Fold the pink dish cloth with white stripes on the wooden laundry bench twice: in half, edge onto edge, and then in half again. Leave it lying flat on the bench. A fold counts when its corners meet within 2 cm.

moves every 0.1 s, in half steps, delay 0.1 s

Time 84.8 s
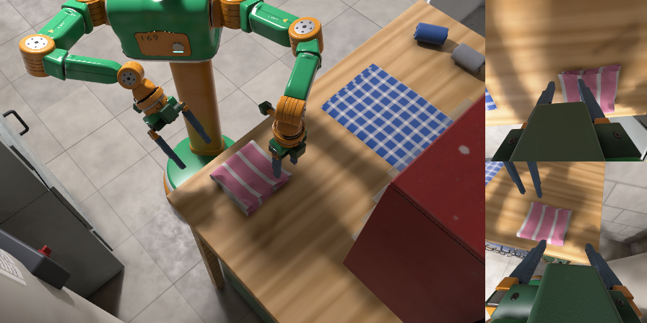C562 R466726377552573456436499423080e382675413 L519738372499600501426500433046e529678424

R479482514 L506454520507500504500
R478484512 L506456520507500504512
R478486512501500501500 L508454521506500503500
R482486511501498501500 L508454521506500503508
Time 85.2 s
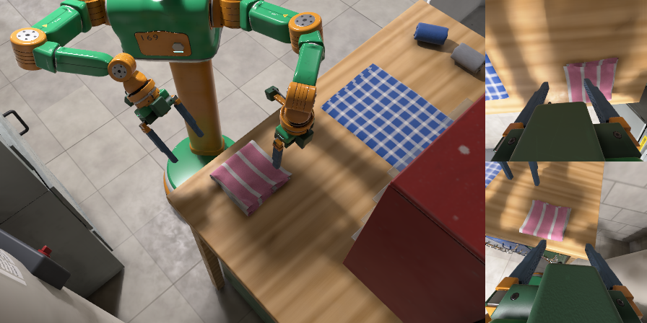C562 R461722379551575457437499423080e378673415 L521728376495600506425500433072e529675424

R485486511501498501500 L506460520
R488488508 L505468515503500503500
R492494506501500501500 L502480510
hold
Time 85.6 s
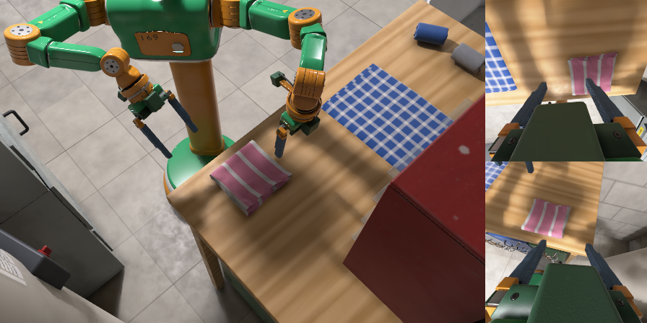C562 R459720381551575458437499422080e376672417 L522721378493599508426500433080e529672425

hold
hold
L488510495497502497500
L481520485496504496497
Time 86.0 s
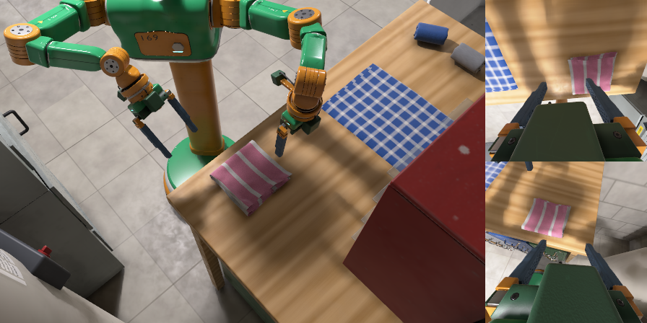C562 R459720381550576459438499422080e376672417 L522722378494600507425500434080e528673425

L475526477493506496500
L473530473493506496497
L472534471490506496500
L468536470488506495497
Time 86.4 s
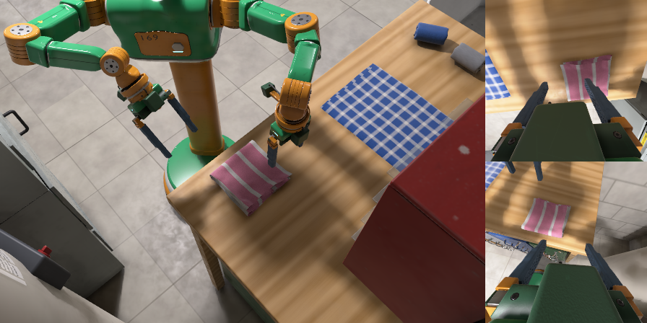C562 R459720381550576459437499422080e376672417 L517728372498600503422500437075e527674422

L469536472488508495500
L471536473488508495497e488504486
L473534473487508493500
L478532474487508493500
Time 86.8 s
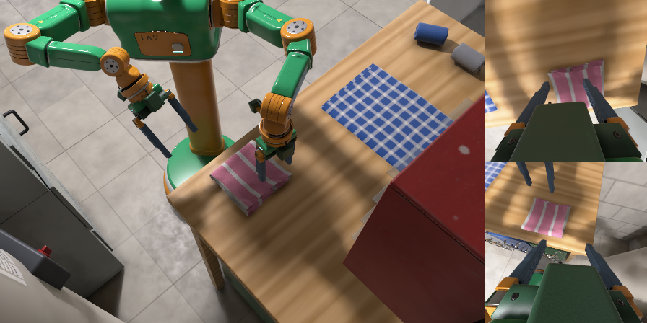C562 R459720381550576459437499422080e376671417 L511736365502600496419499441069e524676419

L481532477487510493500
L484532482487510493496
L490530488488506495500
L495528493491504498500
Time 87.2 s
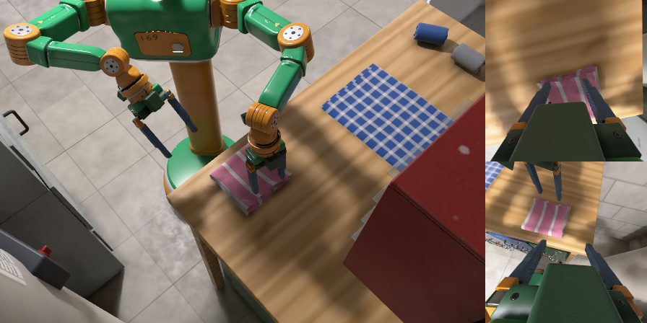C562 R459720381550576459438499422080e376671417 L508743360507599487416499446065e524678418

L497526497
L497524500
L496520502
L496518502
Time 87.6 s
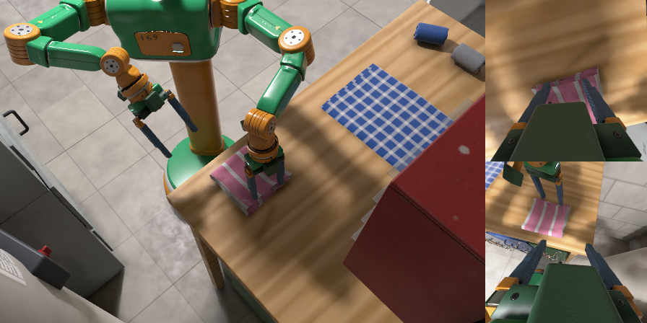C562 R459720381550576459438499422080e376671417 L508748360507599485415498447065e524680417

L497514503
L499510504
L499506504
hold
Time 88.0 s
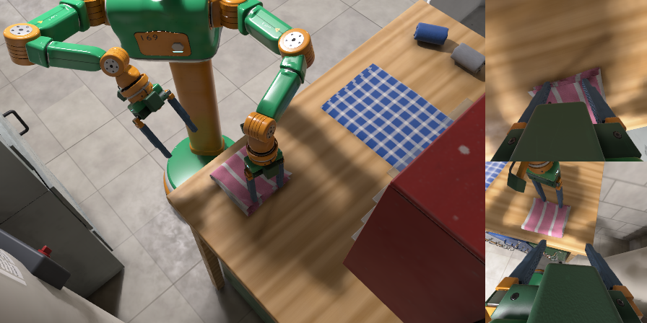C562 R459720381550576459438499422080e376671417 L508751360507599485415498447065e524681417

hold
hold
L500498500
L501498499
L500502500
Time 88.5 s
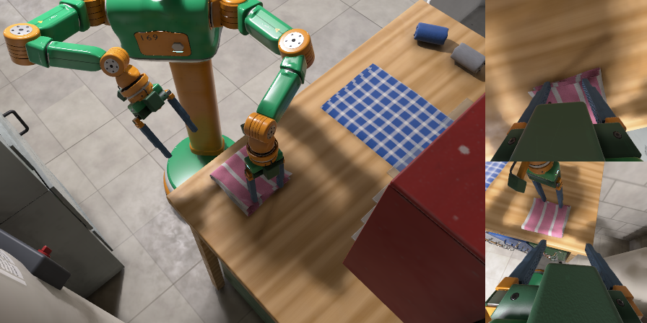C562 R459720381550576459438499422080e376671417 L508751359507599485415498447065e524681417

L499508501
L497508503
L497506503
hold
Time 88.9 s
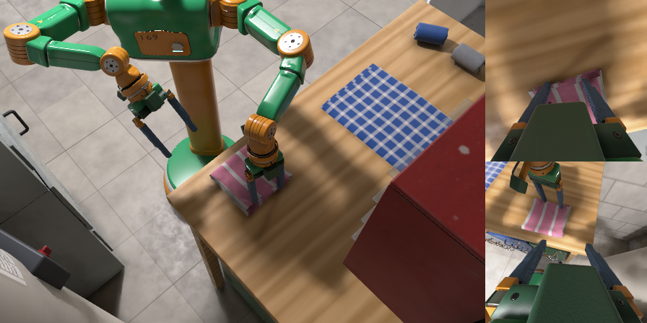C562 R459720381550576459438499422080e376671417 L508752359507599485415498447065e524682417

L499506501500500500503
hold
L497506500501500501505
L497506500
